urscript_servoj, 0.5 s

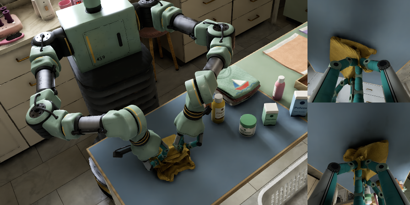R joints 86 18 -77 72 -121 109 62, 576 -36 896, -6 25 -97, -73 65 21, 2, tips 0 -10 143, 7 4 143, -8 4 143. L joints 92 22 -89 75 -107 99 70, 574 62 893, -6 -25 -97, 66 72 -22, 2, tips 0 10 144, 7 -5 143, -8 -4 143. Torso joints 276. Base. Camera 1124 -199 1704, -68 23 -70, 43 89 -12
servoj([1.5011, 0.3061, -1.3426, 1.2594, -2.1189, 1.9094, 1.0759]) # right
rq_move(251) # right
set_thumb([0.000, -0.010, 0.143]) # right
set_index([0.007, 0.004, 0.143]) # right
set_middle([-0.008, 0.004, 0.143]) # right
servoj([1.6108, 0.3817, -1.5616, 1.3060, -1.8734, 1.7201, 1.2283]) # left
rq_move(251) # left
set_thumb([0.000, 0.010, 0.144]) # left
set_index([0.007, -0.005, 0.143]) # left
set_middle([-0.008, -0.004, 0.143]) # left
set_torso([0.276])
set_base([0.000, 0.000, 0.0000])

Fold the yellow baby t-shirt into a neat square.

servoj([1.4985, 0.3384, -1.2874, 1.3747, -2.1581, 1.9696, 1.1645]) # right
rq_move(228) # right
set_thumb([0.000, 0.009, 0.132]) # right
set_index([-0.016, -0.009, 0.123]) # right
set_middle([0.017, -0.009, 0.124]) # right
servoj([1.6327, 0.4235, -1.5387, 1.4175, -1.8721, 1.7368, 1.3249]) # left
rq_move(229) # left
set_thumb([0.000, -0.009, 0.132]) # left
set_index([-0.015, 0.009, 0.124]) # left
set_middle([0.016, 0.010, 0.124]) # left
set_base([0.000, 0.000, 0.0002])
